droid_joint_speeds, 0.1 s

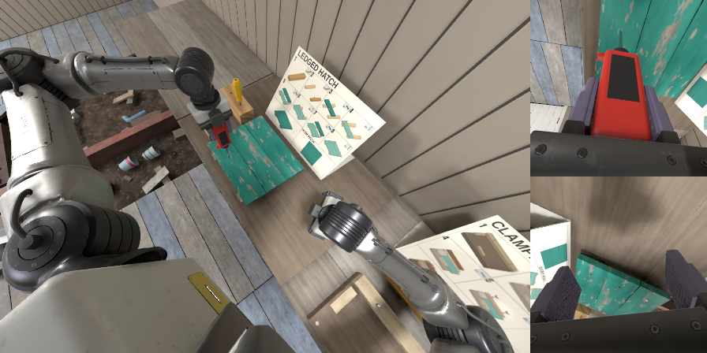R joints 58 25 -75 129 50 -99 -12, 384 -22 192, 28 17 -94, -92 -22 -31, 94. L joints 90 81 -91 130 96 -86 122, 360 357 271, -3 -12 -99, 96 -27 0, 42. Torso joints 345. Base. Head 41 68. Camera 203 37 709, 28 25 -93, 66 -75 0

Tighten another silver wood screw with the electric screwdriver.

[0.00, 0.02, 0.00, 0.02, 0.00, 0.00, 0.00, 0.00, -0.09, -0.41, 0.07, 0.40, -0.07, 0.10, 0.81, 0.68, 0.001, 0.000, 0.000, 0.00, 0.00, 0.00]
